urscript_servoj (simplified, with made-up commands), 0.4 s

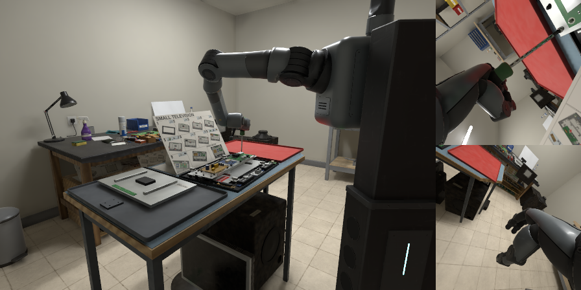R joints -35 105 2 84 -27 44 103, 469 -516 184, 0 0 -100, 84 55 0, 63, tips 16 7 123, 27 86 125, 6 86 125, -16 86 121. L joints 70 84 -108 91 -80 -31 88, 664 360 177, 92 37 -14, -35 92 15, 0, tips 23 -35 95, 24 -40 69, 6 -38 65, -13 -37 59. Torso joints 739. Base. Camera -683 454 370, 98 1 -22, 1 -100 -1
right: servoj([-0.6042, 1.8288, 0.0376, 1.4594, -0.4669, 0.7700, 1.7942])
right: rq_move(89)
right: set_thumb([0.016, 0.007, 0.123])
right: set_index([0.027, 0.086, 0.125])
right: set_middle([0.006, 0.086, 0.125])
right: set_ring([-0.016, 0.086, 0.121])
left: servoj([1.2206, 1.4675, -1.8896, 1.5812, -1.3903, -0.5393, 1.5373])
left: rq_move(255)
left: set_thumb([0.023, -0.035, 0.095])
left: set_index([0.024, -0.040, 0.069])
left: set_middle([0.006, -0.038, 0.065])
left: set_ring([-0.013, -0.037, 0.059])
set_torso([0.739])
set_base([0.000, 0.000, 0.0000])

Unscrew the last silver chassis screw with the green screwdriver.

right: servoj([-0.6190, 1.8223, 0.0634, 1.4573, -0.4820, 0.7770, 1.8051])
right: rq_move(90)
right: set_thumb([0.017, 0.008, 0.123])
right: set_index([0.027, 0.085, 0.125])
right: set_middle([0.006, 0.087, 0.125])
left: servoj([1.1985, 1.4335, -1.9286, 1.7375, -0.7160, -0.7920, 0.9722])
left: set_thumb([0.023, -0.036, 0.094])
left: set_index([0.024, -0.041, 0.066])
left: set_middle([0.006, -0.040, 0.060])
left: set_ring([-0.013, -0.038, 0.058])
set_torso([0.737])
